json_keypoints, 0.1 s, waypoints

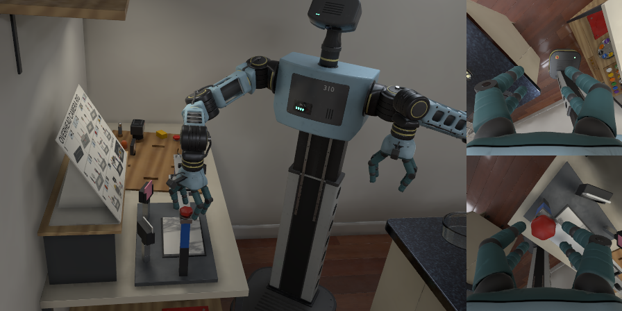R 599 -181 253, 0 0 -100, -18 -98 0, 53, tips 19 -35 131, 19 34 131, -19 34 131, -19 -34 131. L 361 301 400, 0 0 -100, 0 -100 0, 60, tips 19 38 131, 19 -38 131, -19 -37 131, -19 38 131. Base. Camera 1510 353 978, -81 -37 -46, -46 89 9
{"right": {"points": [598.7, -181.2, 372.7, 605.4, -145.6, 252.7, 592.2, -216.9, 252.8], "thumb": [19.0, -34.7, 131.2], "index": [18.6, 34.1, 130.9], "middle": [-18.6, 33.9, 130.9], "ring": [-18.6, -33.9, 131.3]}, "left": {"points": [361.2, 301.4, 519.6, 361.1, 261.0, 399.7, 361.1, 341.1, 399.5], "thumb": [18.6, 38.4, 130.8], "index": [18.6, -38.0, 131.0], "middle": [-18.6, -37.4, 131.2], "ring": [-18.6, 37.6, 131.0]}, "base": [0.0, 0.0, 0.000]}

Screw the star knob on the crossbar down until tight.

{"right": {"points": [602.2, -195.9, 372.9, 579.6, -167.7, 252.9, 624.8, -224.4, 252.9], "thumb": [19.1, -34.5, 131.1], "index": [18.6, 33.5, 130.9], "middle": [-18.6, 34.0, 130.8], "ring": [-18.6, -34.2, 131.3]}, "left": {"points": [361.5, 301.0, 519.6, 361.4, 260.7, 399.7, 361.4, 341.0, 399.5], "thumb": [18.6, 38.7, 130.8], "index": [18.6, -37.3, 130.5], "middle": [-18.6, -37.7, 131.2], "ring": [-18.6, 38.0, 131.0]}, "base": [0.3, 0.0, 0.001]}
